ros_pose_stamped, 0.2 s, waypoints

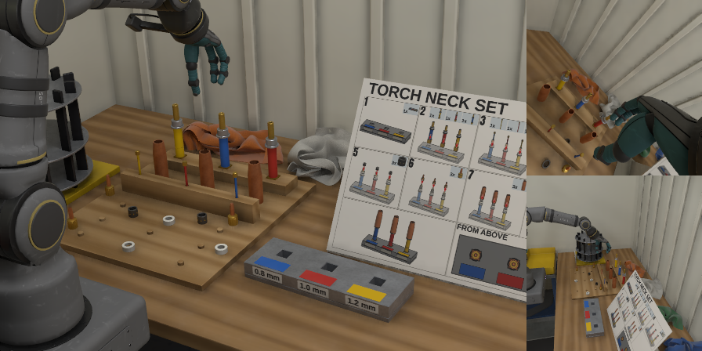R 545 32 270, -1 0 -100, 100 0 -1, 48, tips 13 8 105, 18 69 106, 3 69 105. Base. Camera -610 -789 792, 76 47 -45, 51 -86 -5
pose: {position: {x: 0.5452, y: 0.0319, z: 0.2696}, orientation: {x: -0.707, y: -0.707, z: 0.003, w: 0.002}}
gripper: {position: 0.0481}
thumb: {thumb_x: 0.0128, thumb_y: 0.0085, thumb_z: 0.1047}
index: {index_x: 0.0177, index_y: 0.0692, index_z: 0.1056}
middle: {middle_x: 0.0035, middle_y: 0.0691, middle_z: 0.1053}
base: {forward: 0.0000, left: 0.0000, turn_left: 0.000}

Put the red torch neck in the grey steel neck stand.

pose: {position: {x: 0.6082, y: 0.0158, z: 0.2277}, orientation: {x: -0.707, y: -0.707, z: 0.000, w: 0.000}}
gripper: {position: 0.0388}
thumb: {thumb_x: 0.0132, thumb_y: 0.0210, thumb_z: 0.1032}
index: {index_x: 0.0177, index_y: 0.0632, index_z: 0.1051}
middle: {middle_x: 0.0035, middle_y: 0.0664, middle_z: 0.1053}
base: {forward: 0.0011, left: 0.0010, turn_left: 0.000}
